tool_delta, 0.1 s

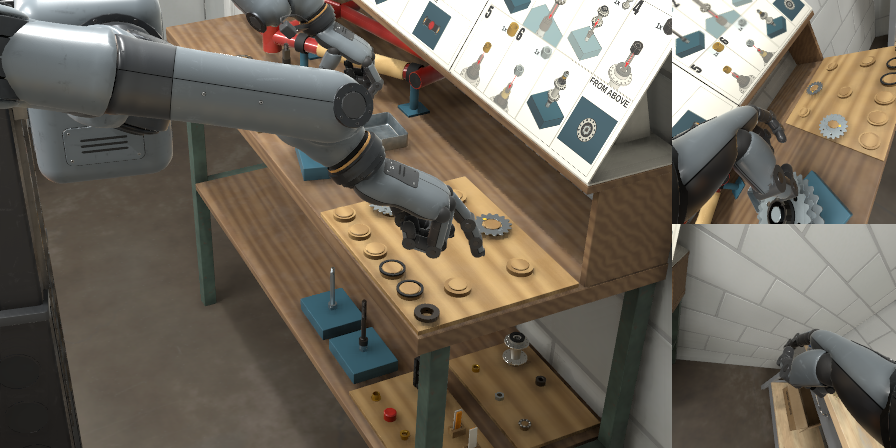R 98 731 1027, 9 100 -1, 99 -9 -12, 0, tips 35 77 95, 30 110 121, 6 40 65, -13 38 60. L 27 920 1779, -2 100 -1, -99 -2 11, 19, tips 17 -21 108, 26 -70 109, 6 -44 75, -13 -40 67. Base. Camera 1094, 0 56 83, 100 0 0

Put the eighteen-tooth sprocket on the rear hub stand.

R500500500t500500500i500499500m500500500r500500500 L513488509501500484505t500504500i500496500m500500499r500500500 B500500500
